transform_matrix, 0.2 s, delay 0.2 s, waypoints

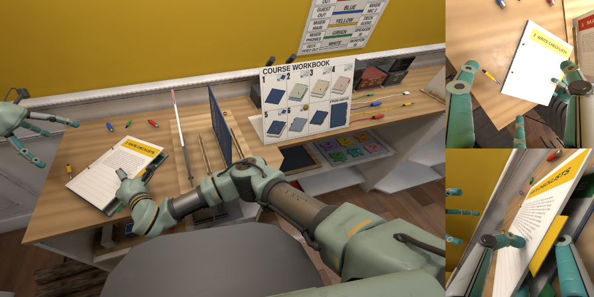R 501 271 52, 82 53 -21, -14 -18 -97, 21, tips 0 2 132, 18 21 147, -18 20 148. L 577 448 166, 11 -41 -91, 29 -86 42, 142, tips 0 82 147, 71 -41 147, -71 -41 147. Base. Head -9 49. Camera 103 -8 587, 65 -10 -75, -15 -99 0
right matrix: 0.551 -0.136 0.824 0.501 -0.831 -0.180 0.526 0.271 0.077 -0.974 -0.212 0.052; gripper: 0.021; thumb: 0.000 0.002 0.132; index: 0.018 0.021 0.147; middle: -0.018 0.020 0.148
left matrix: 0.950 0.291 0.114 0.577 0.312 -0.859 -0.406 0.448 -0.020 0.421 -0.907 0.166; gripper: 0.142; thumb: 0.000 0.082 0.147; index: 0.071 -0.041 0.147; middle: -0.071 -0.041 0.147
base: 0.000 0.000 0.000
head: -0.148 0.850

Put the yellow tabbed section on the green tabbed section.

right matrix: 0.544 -0.215 0.811 0.480 -0.838 -0.194 0.511 0.244 0.047 -0.957 -0.285 0.042; gripper: 0.048; thumb: 0.000 -0.023 0.144; index: 0.031 0.021 0.147; middle: -0.031 0.021 0.147
left matrix: 0.950 0.291 0.114 0.577 0.312 -0.859 -0.406 0.448 -0.020 0.422 -0.906 0.166
